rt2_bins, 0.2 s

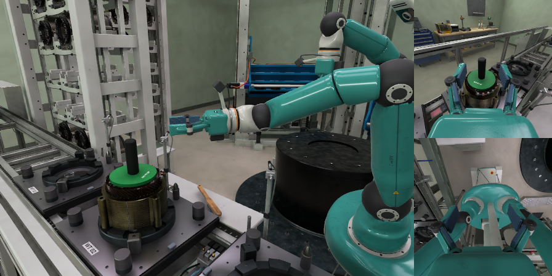R 299 53 1271, 0 0 -100, 0 -100 0, 96. L 504 536 1251, 66 75 -5, 75 -66 -1, 67. Camera 32 948 1430, 62 -71 -33, -75 -66 0

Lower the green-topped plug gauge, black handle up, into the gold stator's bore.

1 128 128 128 128 128 128 0 128 128 128 128 128 128 76
